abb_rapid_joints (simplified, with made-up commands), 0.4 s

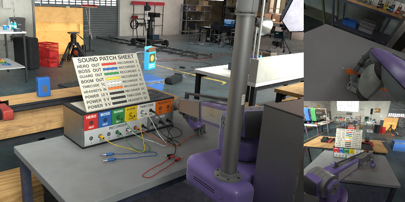R joints 18 78 314 -33 -105 162, 687 -348 11, 4 -38 -92, -99 -11 0, 0, tips 18 37 104, 19 57 103, 7 32 70, -8 29 65, -17 31 57. Torso joints 654. Base. Camera -733 906 751, 81 -51 -28, -52 -85 4
MoveAbsJ [18.4,78.1,313.6,-33.2,-104.8,162.2], v10, fine, tool0;
g_MoveTo 0.0;
Set_thumb [17.9,36.8,104.3];
Set_index [19.3,56.7,103.0];
Set_middle [6.6,32.4,70.2];
Set_ring [-7.8,29.0,64.7];
Set_little [-17.1,30.9,57.2];
Set_torso [654.4];
Set_base [0.0,0.0,0.0];

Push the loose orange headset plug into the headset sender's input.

MoveAbsJ [16.8,78.5,295.0,-37.7,-99.3,153.4], v200, fine, tool0;
Set_thumb [18.8,46.4,98.0];
Set_index [20.6,48.1,98.1];
Set_middle [6.5,32.4,70.4];
Set_ring [-7.9,29.1,63.5];
Set_little [-16.2,31.0,58.2];
